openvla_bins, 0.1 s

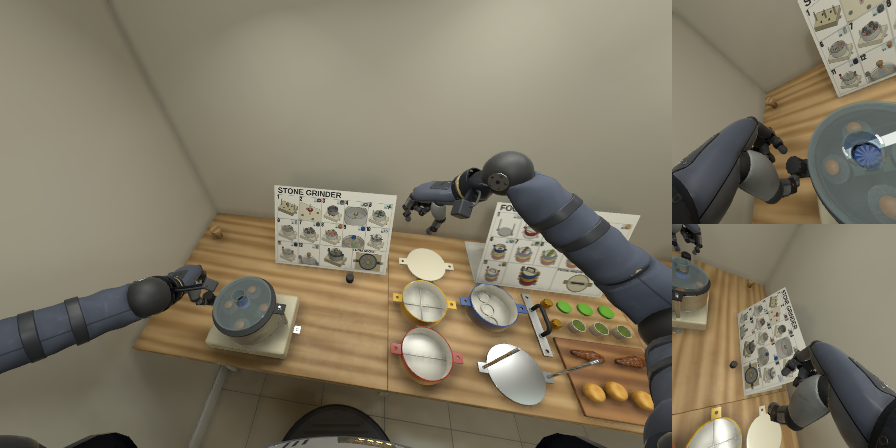R 200 -2 606, 0 66 75, -71 -53 47, 27, tips 14 18 124, 15 75 126, 6 44 74, -10 40 66, -22 39 60. L -358 186 682, 0 66 75, 21 73 -65, 20, tips 15 -22 124, 15 -71 125, 7 -44 74, -10 -40 66, -21 -39 59. Base. Head 0 49. Camera 831, 0 -66 -75

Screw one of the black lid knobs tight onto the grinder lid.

128 128 128 128 128 128 72 128 128 128 128 128 128 128 128 128 128 128 128 128 128 128 128 128 127 128 123 122 54 128 128 128 128 128 128 128 128 128 128 128 128 128 128 128 128 128 128 128 128
